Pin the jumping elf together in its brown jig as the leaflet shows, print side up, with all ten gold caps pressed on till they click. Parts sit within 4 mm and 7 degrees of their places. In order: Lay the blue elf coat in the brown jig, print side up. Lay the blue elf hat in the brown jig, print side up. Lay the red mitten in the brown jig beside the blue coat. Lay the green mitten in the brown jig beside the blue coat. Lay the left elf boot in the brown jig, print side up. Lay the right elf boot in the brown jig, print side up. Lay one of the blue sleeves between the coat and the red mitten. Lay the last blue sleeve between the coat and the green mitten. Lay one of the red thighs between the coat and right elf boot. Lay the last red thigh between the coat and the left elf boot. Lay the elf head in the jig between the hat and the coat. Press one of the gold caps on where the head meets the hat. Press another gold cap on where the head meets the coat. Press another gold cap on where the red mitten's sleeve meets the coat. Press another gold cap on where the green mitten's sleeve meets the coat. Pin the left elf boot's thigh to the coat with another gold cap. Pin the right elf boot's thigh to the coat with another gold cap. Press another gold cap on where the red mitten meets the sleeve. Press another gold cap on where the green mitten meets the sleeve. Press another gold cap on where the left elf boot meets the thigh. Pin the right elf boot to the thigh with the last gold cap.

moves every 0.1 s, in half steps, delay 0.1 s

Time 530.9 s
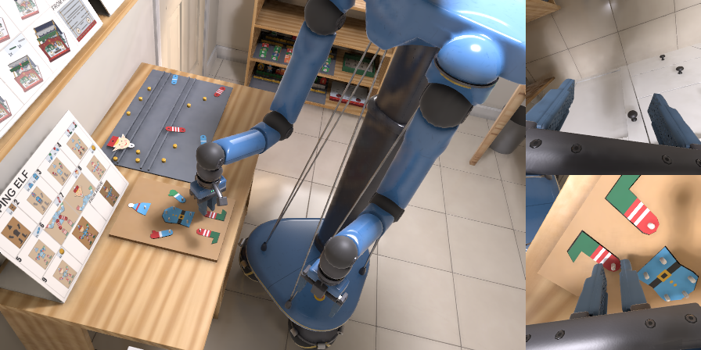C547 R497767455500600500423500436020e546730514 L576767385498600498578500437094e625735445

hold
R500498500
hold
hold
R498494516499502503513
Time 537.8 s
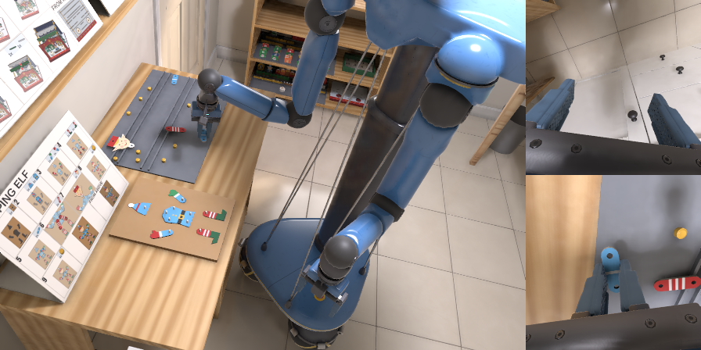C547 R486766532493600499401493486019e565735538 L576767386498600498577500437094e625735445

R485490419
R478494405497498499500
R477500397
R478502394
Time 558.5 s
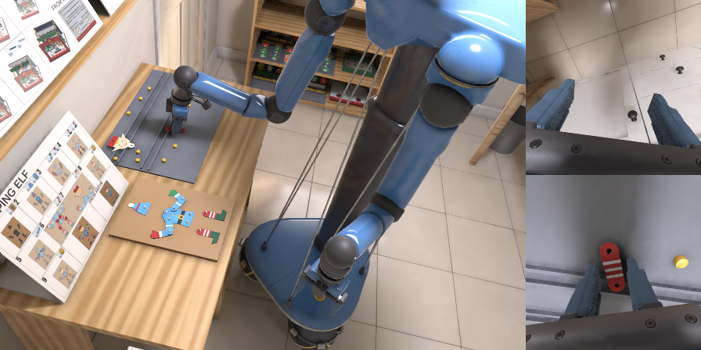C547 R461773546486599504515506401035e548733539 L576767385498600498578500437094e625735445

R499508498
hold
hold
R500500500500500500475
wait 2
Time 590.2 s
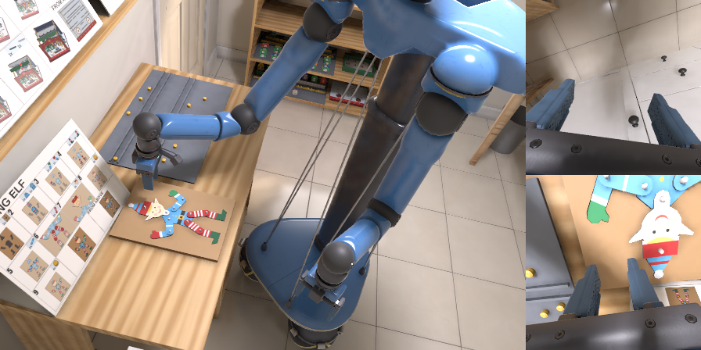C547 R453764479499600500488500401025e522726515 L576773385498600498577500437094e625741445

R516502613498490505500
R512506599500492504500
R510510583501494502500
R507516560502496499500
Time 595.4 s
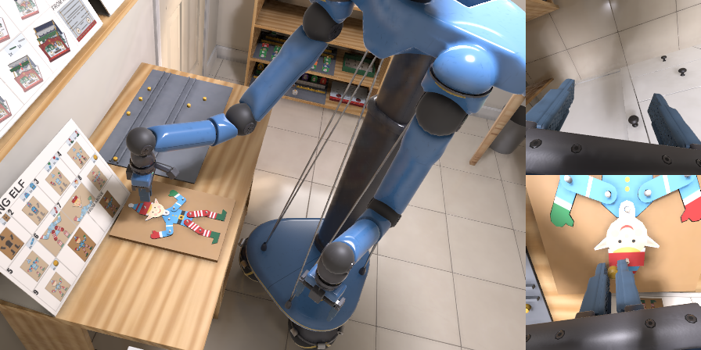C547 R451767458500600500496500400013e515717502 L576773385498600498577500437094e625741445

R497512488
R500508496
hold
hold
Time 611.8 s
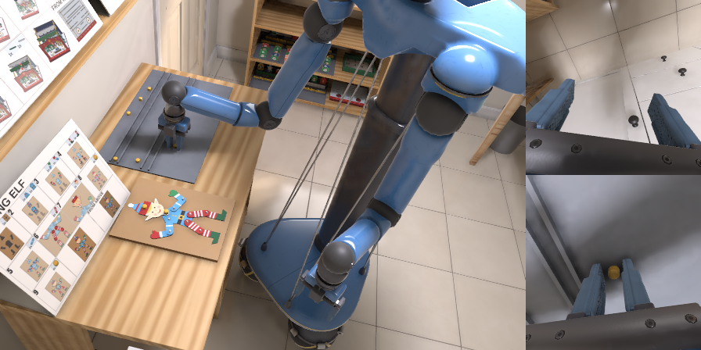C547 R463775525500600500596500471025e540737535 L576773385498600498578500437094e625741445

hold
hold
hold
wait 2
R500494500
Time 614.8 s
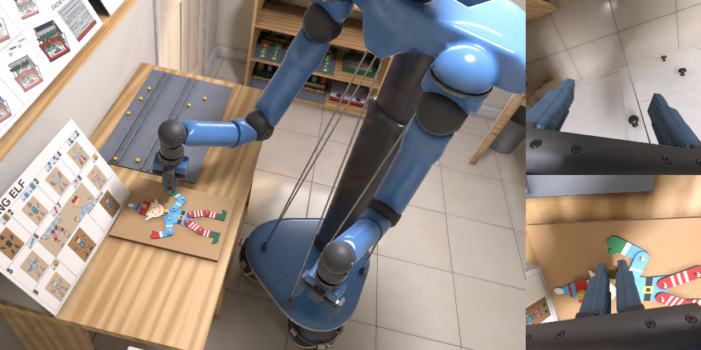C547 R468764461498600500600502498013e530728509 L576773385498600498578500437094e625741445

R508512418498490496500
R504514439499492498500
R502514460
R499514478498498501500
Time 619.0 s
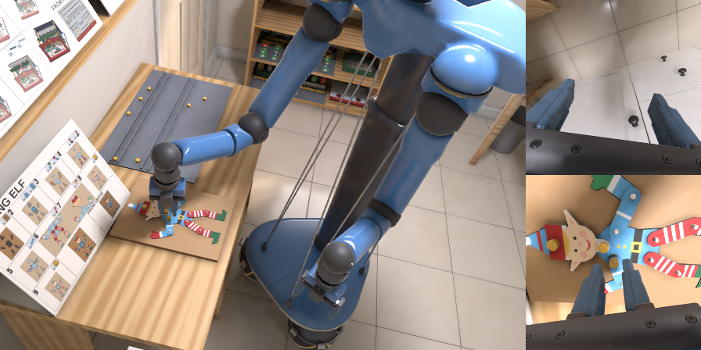C547 R468765448500600500599500510025e525723502 L576773385498600498578500437094e625741445

R460496569500460500500
R450500587500448500500
R443502599501442502500
R440502602501438502500
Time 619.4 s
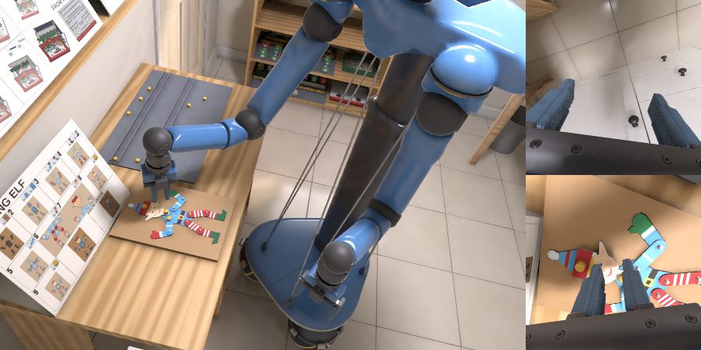C547 R459764464500600499591500542025e522725510 L576773385498600498577500437094e625741445

R442502602500438500500
R441500604500438500500
R440500602501438502500
R446504591501444502500
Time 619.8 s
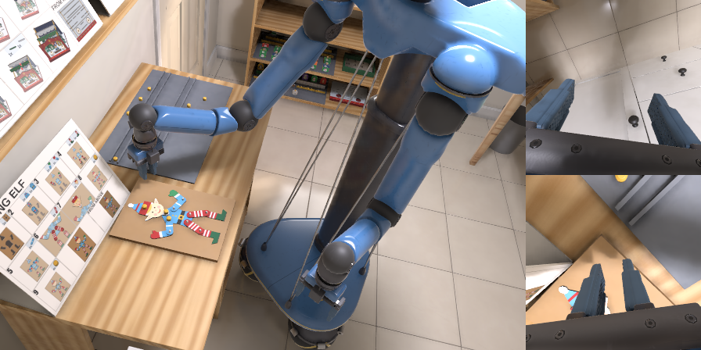C547 R445765487501600499561500579025e516724519 L576773385498600498578500437094e625741445

R456510576503454501500
R467512556501466502500
R479514537500478500500
R490514522500488500500
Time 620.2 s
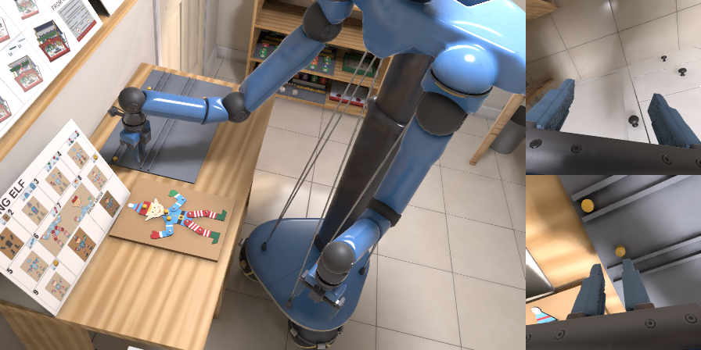C547 R436767502500600499534500594025e512722524 L576773386498600498578500437094e625741445

R496512511501494502500
R499508503
R500504500
R500500500500500500500
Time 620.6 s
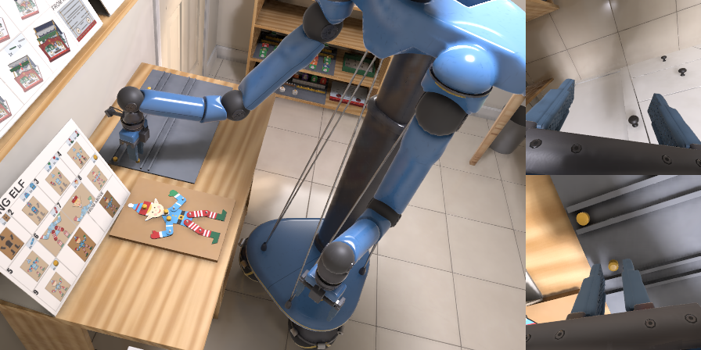C547 R435769504500600500530500596025e512722524 L576773385498600498578500437094e625741445

hold
R502500499
R502508499
R504518498
R504522498
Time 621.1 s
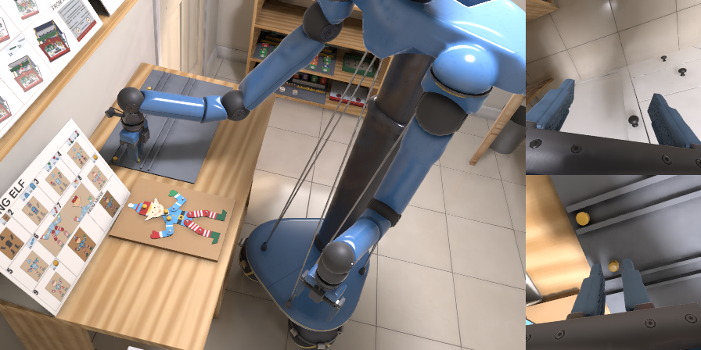C547 R435771504500600500530500596025e512722524 L576773385498600498577500437094e625741445

R503522501
R500516500
R500508500
hold
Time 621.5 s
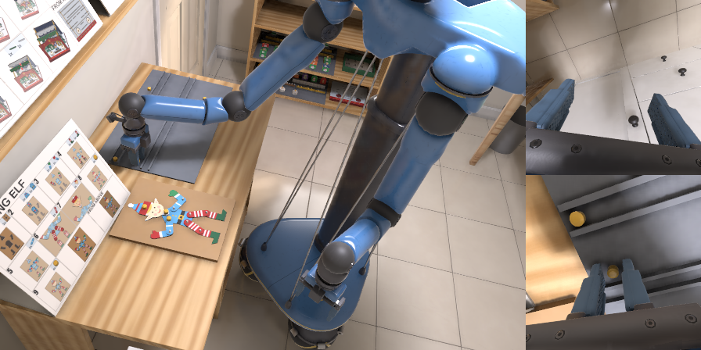C547 R436775504500600500530500596025e513723525 L576773385498600498578500437094e625741445

hold
hold
R500500500500500500475
hold
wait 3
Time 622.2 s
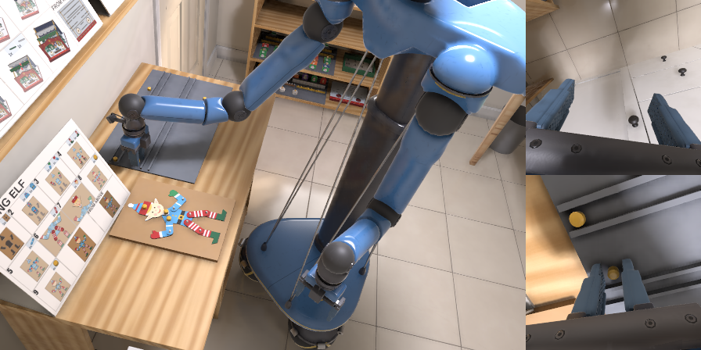C547 R436775504500600500530500596013e513723525 L576773385498600498578500437094e625741445

hold
R500496500
R500492500
R500484500
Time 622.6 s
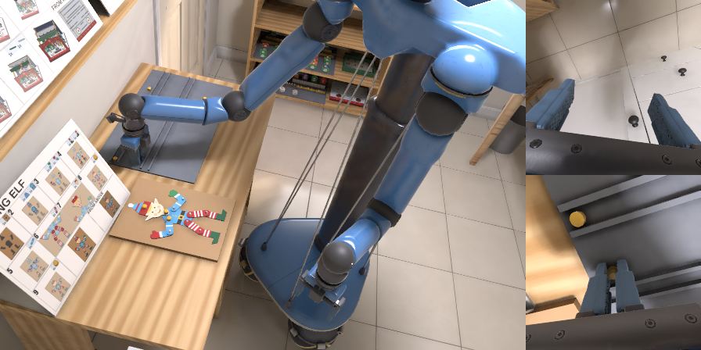C547 R435774504500600500530500596012e513723525 L576773385498600498578500437094e625741445

R502478499
R502472499
R502470499
R500476500
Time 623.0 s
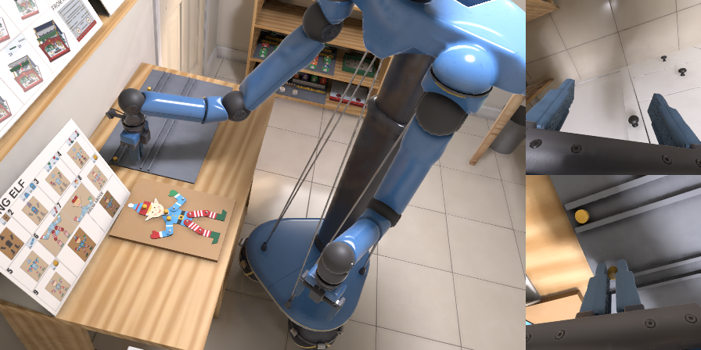C547 R436769504500600500530500596012e512722524 L576773385498600498578500437094e625741445

R500488500
hold
hold
hold
R509492490500494500500
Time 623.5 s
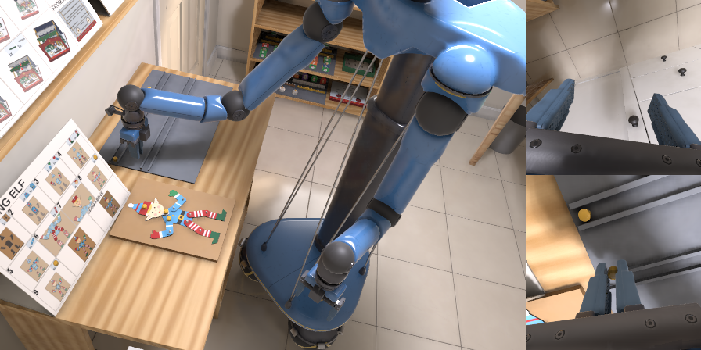C547 R436767504500600500530500596012e512722524 L576773385498600498578500437094e625741445

R520486476500488500500
R533486462500484500500
R544488446500478500500
R553494431500470500500
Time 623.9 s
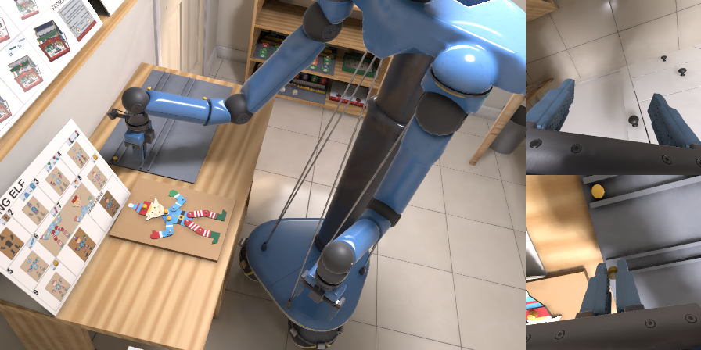C547 R442764496500600500517500598012e516724521 L576773386498600498578500437094e625741445

R560498422500466500500
R559498415499464498500
R558498414499464498500
R559502415500466500500
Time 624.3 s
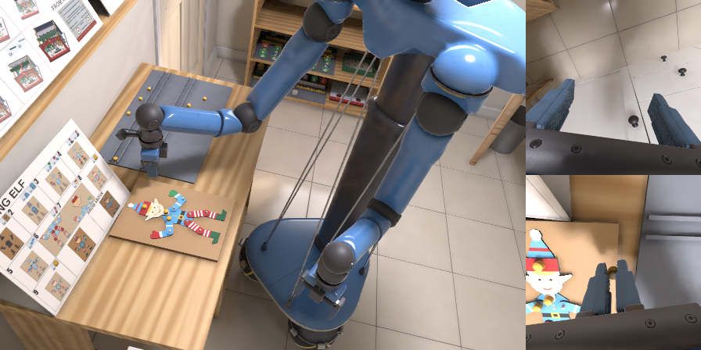C547 R456764478500600500490500600012e523727515 L576773385498600498578500437094e625741445

R561504419500466500500
R555506426499468498500
R546508436499474498500
R534512453500482500500
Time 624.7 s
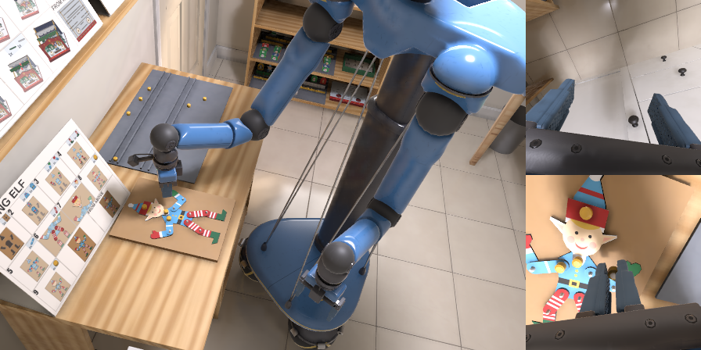C547 R468766461500600501467500594012e528728509 L576773385498600498578500437094e625741445

R521516469498488501500
R513516484497492499500
R508512494
hold
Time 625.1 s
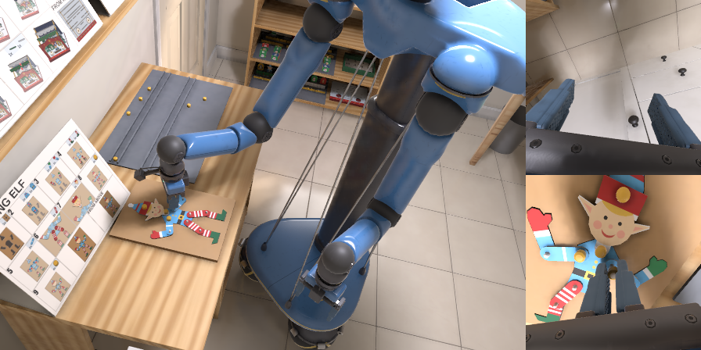C547 R471769457500600500461500592012e530728508 L576773385498600498577500437094e625741445

hold
hold
R500504500
R500508500
R500510500
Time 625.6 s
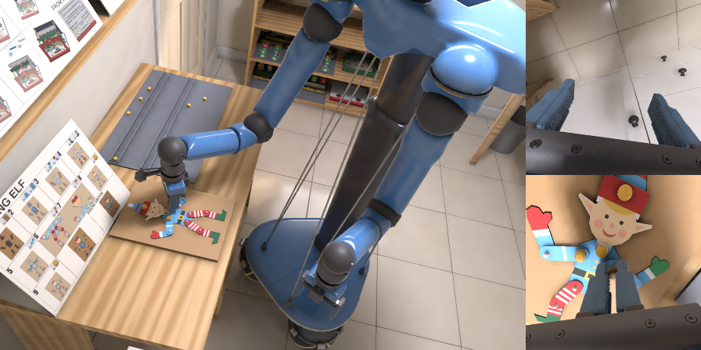C547 R471770457500600500461500592012e531728508 L576773385498600498578500437094e625741445

R500512500501500502500
R502514499
R502516499
R500514500
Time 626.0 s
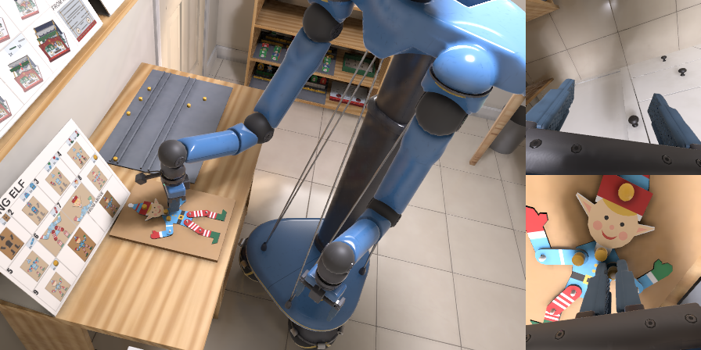C547 R472772457500600500461500592012e531728508 L576773385498600498577500437094e625741445

R501516502
R501510502
R503504501
R503502501
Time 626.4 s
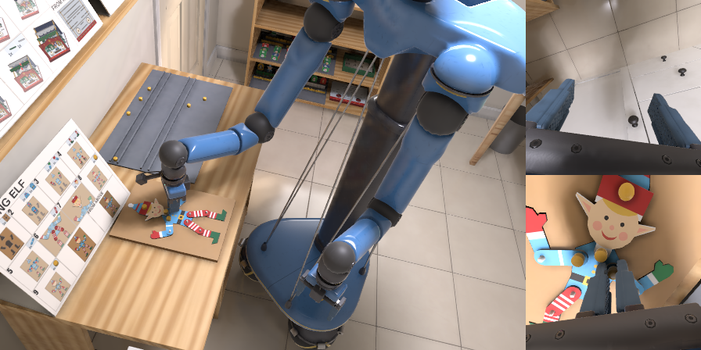C547 R472772457499600500461500592012e531729508 L576773386498600498578500437094e625741445

hold
hold
R502502499500500500514
R502502499501500497512
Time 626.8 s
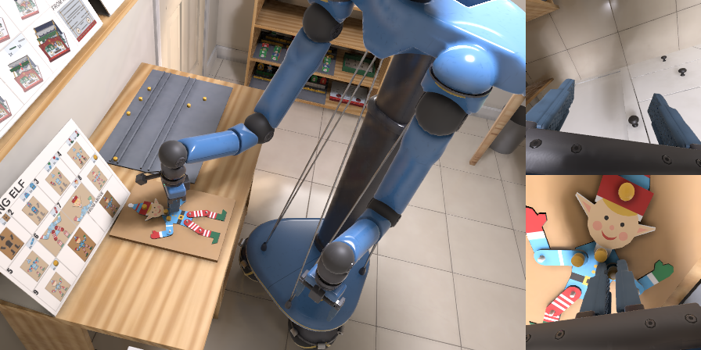C547 R472772457499600500461500592012e531729508 L576773386498600498578500437094e625741445

hold
hold
hold
hold
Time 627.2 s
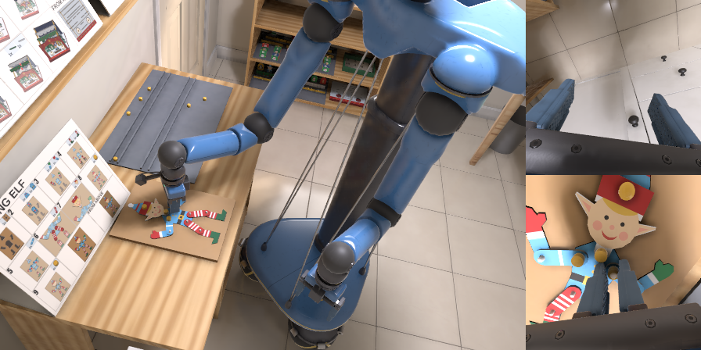C547 R472773456501600500461500592024e531728508 L576773385498600498578500437094e625741445

R501498502
R501494502
R501488502
R500482500
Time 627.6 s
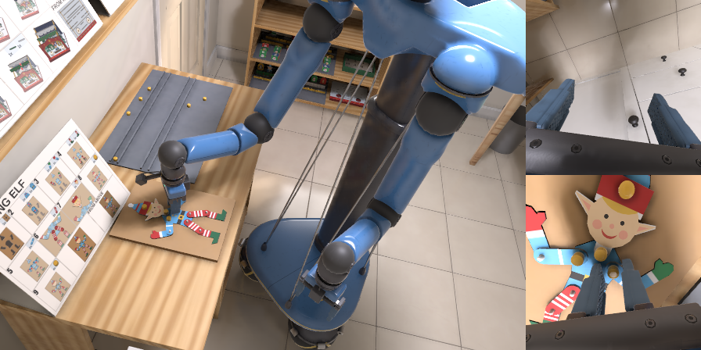C547 R472771457501600500461500592024e531728508 L576773385498600498578500437094e625741445

R498476501
R500470500
R500470500
R500480500
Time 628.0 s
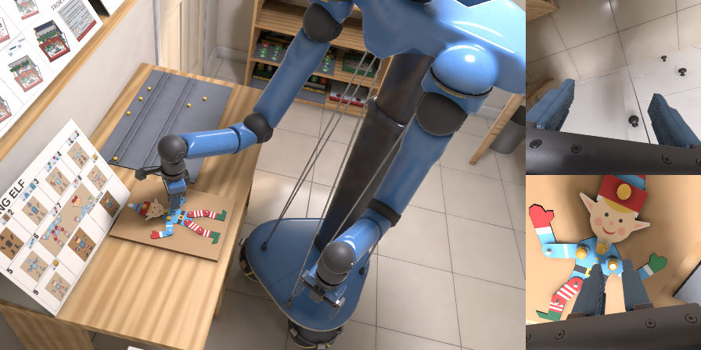C547 R472766457500600500461500592024e530728507 L576773385498600498578500437094e625741445

hold
hold
hold
R500498511499510503500
R499496527497524503500
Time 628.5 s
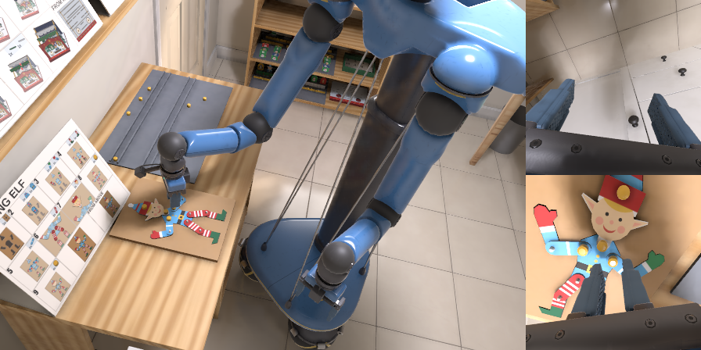C547 R472765457500600500462500593024e530728508 L576773385498600498578500437094e625741445

R497498547495540504500
R496498565493554505500
R498498581492568508500
R499500594491578508500
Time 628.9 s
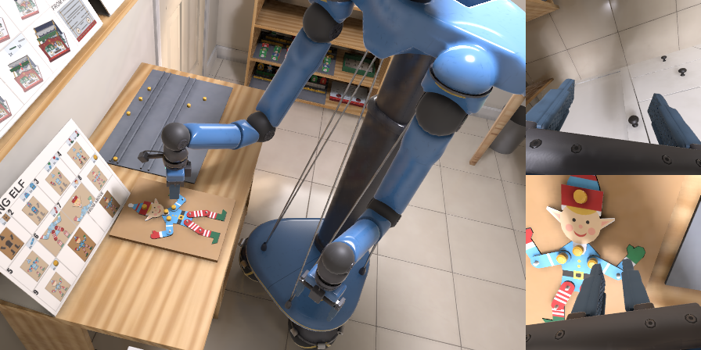C547 R471764469496600496496503600024e535733517 L576773385498600498577500437094e625741445

R497500599491582504500
R496500602492582501500
R497500604492584501500
R498502606492584501500
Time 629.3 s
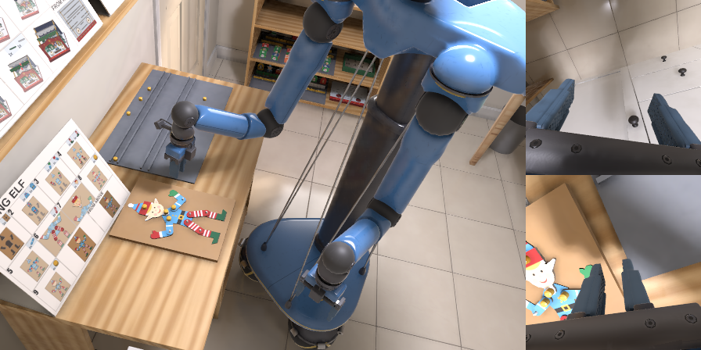C547 R470764491489599494556511582024e543738528 L576773385498600498578500437094e625741445

R497502604494582501500
R498500601494582501500
R500500600493584499500
R501500602493584499500
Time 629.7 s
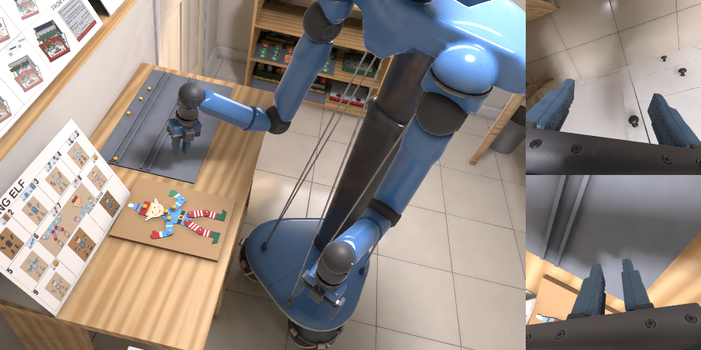C547 R470764514485599496594515532024e549740535 L576773385498600498578500437094e625741445

R500500605495582498500
R498498606495582498500
R496498602493582499500
R495500600493582499500
